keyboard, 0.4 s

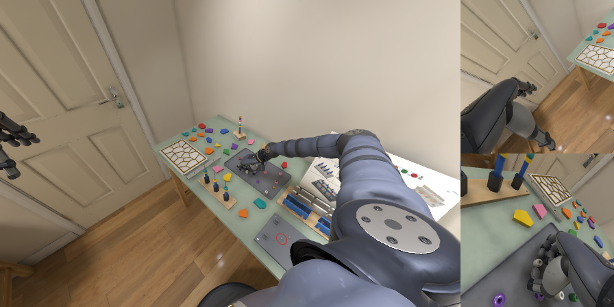R 91 662 543, 0 100 0, -91 0 41, 13, tips 17 27 106, 17 66 108, 6 43 74, -10 40 66, -22 39 59. L -441 226 235, 0 100 0, 51 0 -86, 96, tips 15 12 123, 21 -106 124, 4 -106 125, -13 -107 122, -28 -104 102. Base. Head -31 44. Camera 664, 0 69 73, 100 0 0

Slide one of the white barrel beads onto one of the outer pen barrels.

R> x7 thumb 1 5 0 index 1 -4 0
